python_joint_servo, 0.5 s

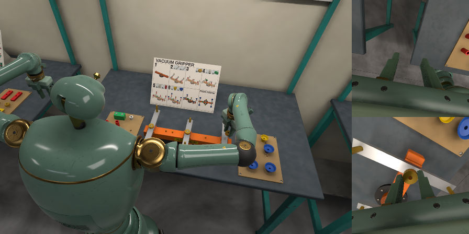R joints 116 84 -112 92 -121 105 -155, 413 -541 150, 0 0 -100, -78 -63 0, 29. L joints 130 79 -110 115 143 -122 77, 391 402 242, 0 0 -100, -1 -100 0, 45. Torso joints 334. Base. Camera -360 -377 1019, 69 10 -72, 17 -99 3
right.servo_j([2.033, 1.466, -1.961, 1.600, -2.114, 1.835, -2.699])
right.gripper.move(0.029)
left.servo_j([2.266, 1.383, -1.917, 2.002, 2.492, -2.132, 1.339])
left.gripper.move(0.045)
torso.move(0.334)
base.move(0.000, 0.000, 0.000)

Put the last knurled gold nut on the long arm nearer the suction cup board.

right.servo_j([2.009, 1.475, -1.964, 1.634, -2.105, 1.797, -2.664])
right.gripper.move(0.018)
